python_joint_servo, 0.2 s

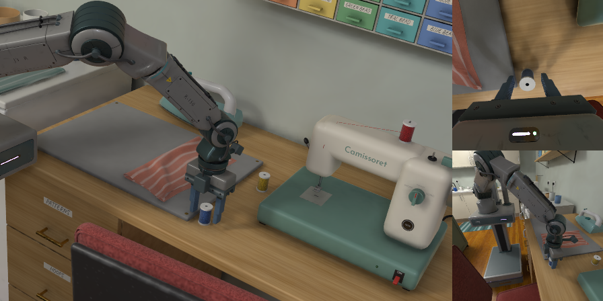R joints -26 64 24 76 -30 46 -28, 528 398 30, 0 0 -100, 100 -5 0, 57. Torso joints 549. Camera 1137 -716 885, -41 78 -47, 84 52 13
arm.servo_j([-0.460, 1.118, 0.415, 1.333, -0.529, 0.803, -0.487])
arm.gripper.move(0.057)
torso.move(0.549)

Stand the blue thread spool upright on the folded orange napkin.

arm.servo_j([-0.460, 1.120, 0.415, 1.330, -0.529, 0.803, -0.488])
arm.gripper.move(0.024)
